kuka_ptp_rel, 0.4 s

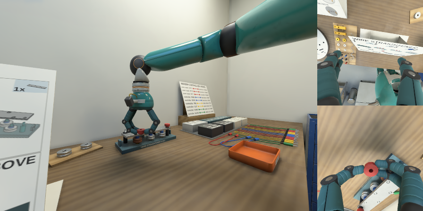R joints 110 72 -97 100 104 -75 14, 493 -259 85, 1 -1 -100, 84 55 0, 21, tips 0 -20 130, 12 18 131, -12 18 131. L joints 132 69 -83 71 -65 115 -55, 487 283 377, 0 0 -100, 0 -100 0, 126, tips 0 75 145, 12 -74 147, -12 -74 147. Torso joints 463. Base. Head -41 2. Camera 175 -60 200, 75 -66 -4, -66 -75 0

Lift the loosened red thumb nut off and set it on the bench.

R: PTP_REL {A1 -6.05, A2 -0.86, A3 -1.64, A4 3.18, A5 -5.49, A6 6.45, A7 11.57}
R: GRIP(5.5)
L: PTP_REL {A1 0.03, A2 0.08, A3 0.02, A4 0.08, A5 0.02, A6 0.01, A7 0.03}
